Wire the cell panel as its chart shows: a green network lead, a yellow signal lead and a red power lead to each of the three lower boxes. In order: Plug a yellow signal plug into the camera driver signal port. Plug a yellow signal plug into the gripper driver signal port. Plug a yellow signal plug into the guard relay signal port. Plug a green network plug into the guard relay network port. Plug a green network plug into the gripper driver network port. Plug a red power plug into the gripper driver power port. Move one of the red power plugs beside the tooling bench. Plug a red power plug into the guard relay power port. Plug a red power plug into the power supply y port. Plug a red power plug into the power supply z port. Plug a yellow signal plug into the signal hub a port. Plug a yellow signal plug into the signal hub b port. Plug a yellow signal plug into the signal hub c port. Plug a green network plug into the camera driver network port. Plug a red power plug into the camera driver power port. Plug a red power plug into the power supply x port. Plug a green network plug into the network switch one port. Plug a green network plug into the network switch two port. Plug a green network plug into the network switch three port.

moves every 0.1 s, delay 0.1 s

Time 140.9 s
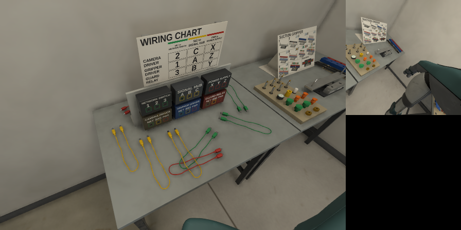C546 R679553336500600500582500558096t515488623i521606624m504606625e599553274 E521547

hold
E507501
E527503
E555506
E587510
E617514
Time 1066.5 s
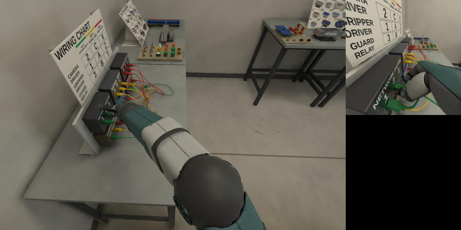C548 R435634367433574507514503599001t514537624i515560625m506545563e516564267 E553549

R499499498501499499500
R500499498
R501499498501499499500
R502499498
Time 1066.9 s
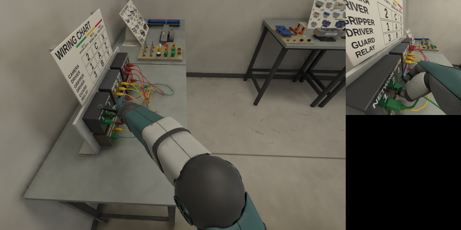C548 R436634367434575507513502599001t515537624i516561625m506545563e516563267 E553549

R503499499
R503499499500500499500
hold
hold
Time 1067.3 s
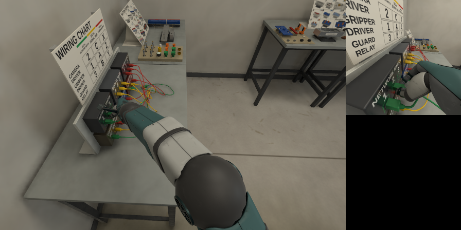C548 R437635367435575507512501599001t516536624i516560625m506545563e517563267 E553549

hold
hold
hold
R501499499500500500500t504527488i505470486
Rt501510497i501489497
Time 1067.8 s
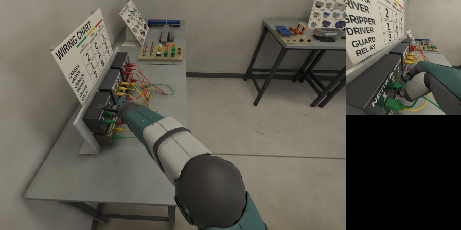C548 R437635367435575507512501599001t516536624i516560625m506545563e517563267 E553549

Rt500499500i500501500
R500499499t500497500i500503500
Rt500496499i500505499
Rt500489499i500508499m500498503
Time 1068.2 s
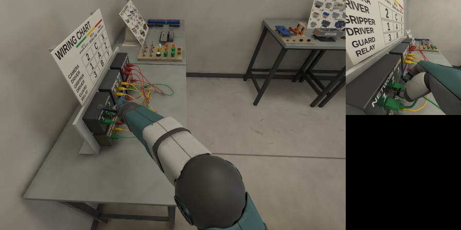C548 R436634367435575507512501599005t516534624i516563626m506545563e517563267 E553549

Rt499492500i499507499m500497505
Ri499502500m500499509
R501499500m500500506
R505496499t499498501m500501505
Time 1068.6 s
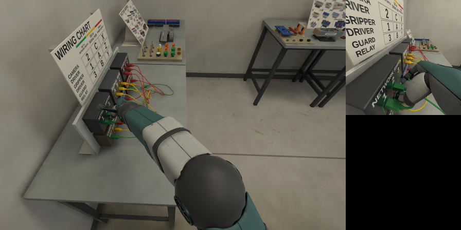C548 R436634367435575507512501599014t516527624i515570625m506542569e516563267 E553549

R511490498t499497501
R518483497501501499500
R524479497501501499500t500499500m500501501
R532478499501503499500t500501500
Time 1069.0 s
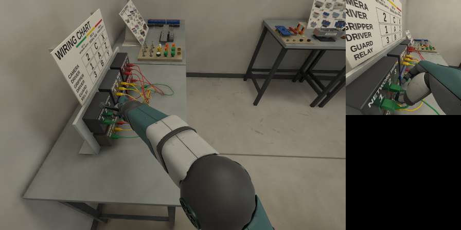C548 R441631367435576508513500599017t515524625i515569625m506543573e519560266 E553549

R539480502500505500500
R542483507500507500500
R543486512499508501500
R543489515500508501500
